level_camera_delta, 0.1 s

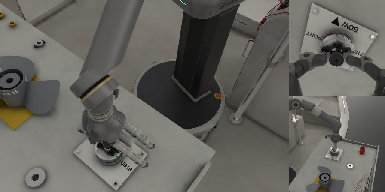R -104 733 345, 0 100 0, 94 0 -33, 36, tips 0 -31 158, 30 124 157, 0 28 160, -30 124 157. Camera 816, 1 82 58, 100 -1 0

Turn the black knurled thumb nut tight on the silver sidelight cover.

R500500501500446500492t500505500m500495500r500499501
